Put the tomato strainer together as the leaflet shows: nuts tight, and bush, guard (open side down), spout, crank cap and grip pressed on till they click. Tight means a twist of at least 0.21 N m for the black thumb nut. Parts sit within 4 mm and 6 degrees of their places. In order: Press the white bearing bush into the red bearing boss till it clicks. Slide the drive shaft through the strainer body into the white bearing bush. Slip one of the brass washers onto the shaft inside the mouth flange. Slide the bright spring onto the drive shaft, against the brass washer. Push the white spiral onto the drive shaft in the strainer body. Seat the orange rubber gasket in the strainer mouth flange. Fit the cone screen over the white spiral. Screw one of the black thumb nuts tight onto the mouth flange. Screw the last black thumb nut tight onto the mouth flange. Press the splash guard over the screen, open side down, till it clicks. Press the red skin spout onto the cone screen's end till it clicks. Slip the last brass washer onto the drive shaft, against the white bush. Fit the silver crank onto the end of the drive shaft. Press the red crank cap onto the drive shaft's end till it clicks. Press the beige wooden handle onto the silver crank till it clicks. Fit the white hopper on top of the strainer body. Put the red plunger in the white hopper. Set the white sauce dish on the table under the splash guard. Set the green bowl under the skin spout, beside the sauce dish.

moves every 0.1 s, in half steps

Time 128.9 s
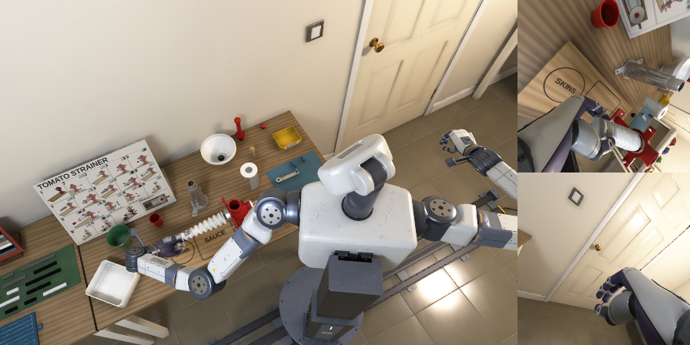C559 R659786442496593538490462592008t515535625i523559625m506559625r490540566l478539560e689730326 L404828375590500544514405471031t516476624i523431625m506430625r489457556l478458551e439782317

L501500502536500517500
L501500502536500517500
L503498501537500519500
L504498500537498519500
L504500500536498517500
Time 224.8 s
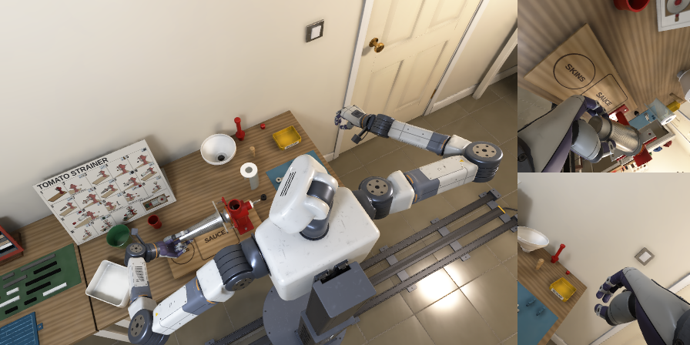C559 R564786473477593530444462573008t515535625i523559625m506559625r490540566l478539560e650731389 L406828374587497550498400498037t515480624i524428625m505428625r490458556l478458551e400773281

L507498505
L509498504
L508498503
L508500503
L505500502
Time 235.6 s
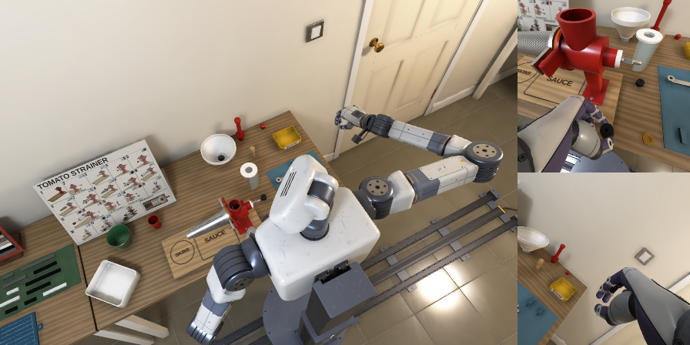C559 R564786473477593530444462573008t515535625i523559625m506559625r490540566l478539560e650731389 L482848380550581530583464457012t515474624i517438626m507456563r490458556l478459551e434804284

L453476448473450453500e472464454
L441478452472448458500e468462460
L431478459471448461500
L422478462471448461500
L417478471473450460500
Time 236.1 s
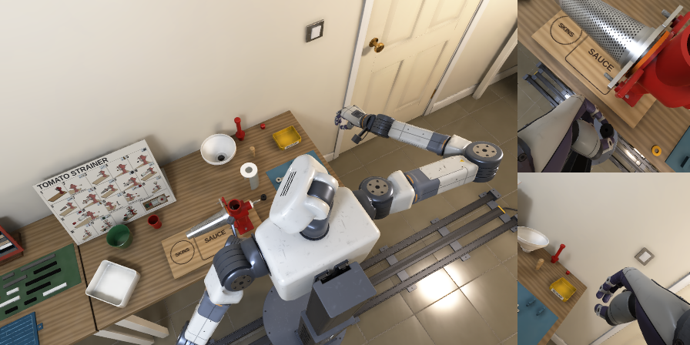C559 R564786473477593530444462573008t515535625i523559625m506559625r490540566l478539560e650731389 L467842369563568538572431505012t515474624i517438626m507455562r490457556l478458551e426795274

L419476479475454461500
L422472488479458459500
L429470494485462458500
L431468497491462453500t503482495
L433466501497462450500
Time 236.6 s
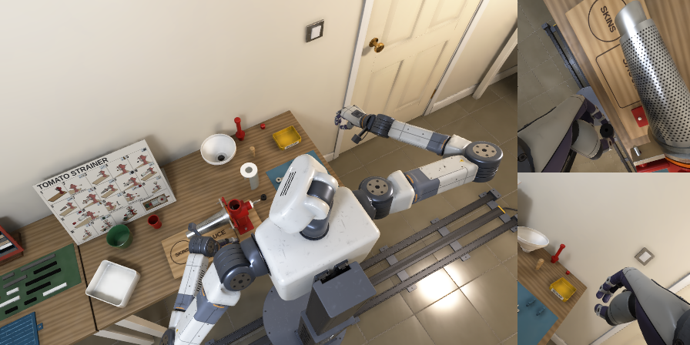C559 R564786473477593530444462573008t515535625i523559625m506559625r490540566l478539560e650731389 L449834366568551552536414538012t515474624i517438626m507455562r490457556l478458551e419784268

L435464509502462447500
L438462514505462444500
L462466522506466450500
L497476529505474461500
L520486526504486478500
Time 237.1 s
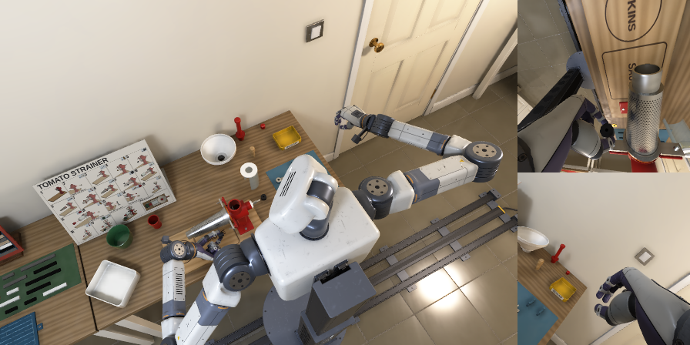C559 R564786473477593530444462573008t515535625i523559625m506559625r490540566l478539560e650731389 L437825371565522573487409539012t517474624i517438626m507455562r490457556l478458551e421784265

L517494516502494490500
hold
hold
hold
L503500501501504497500
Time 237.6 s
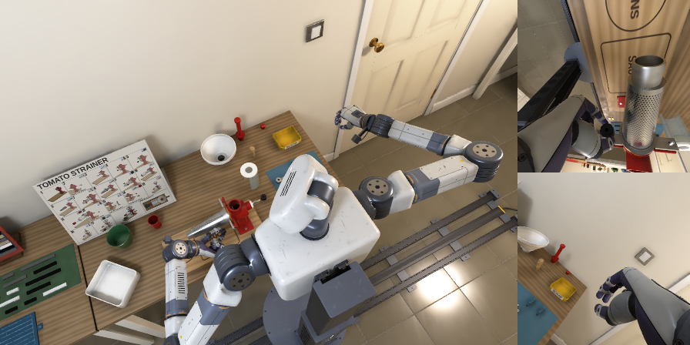C559 R564786473477593530444462573008t515535625i523559625m506559625r490540566l478539560e650731389 L440824373564518575481409538012t517474624i517438626m507455562r490457556l478458551e422786266

L506500503503508496500
L509502504502508495500
L511502503503506496500
L511502503
L509500504500500500500
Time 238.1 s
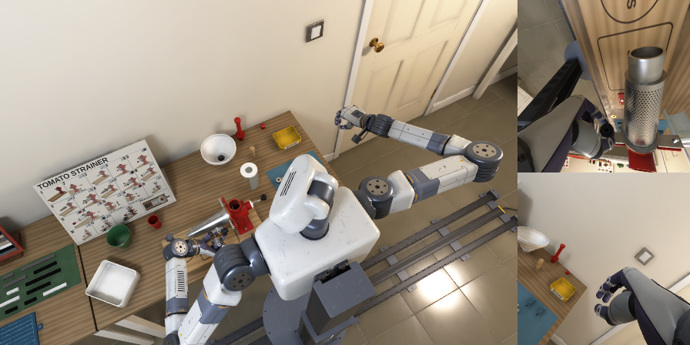C559 R564786473477593530444462573008t515535625i523559625m506559625r490540566l478539560e650731389 L442824374568515572480409537012t517474624i517438626m507455562r490457556l478458551e422787268

L509500504
L508500503
L508500503
L509500504
L511500503
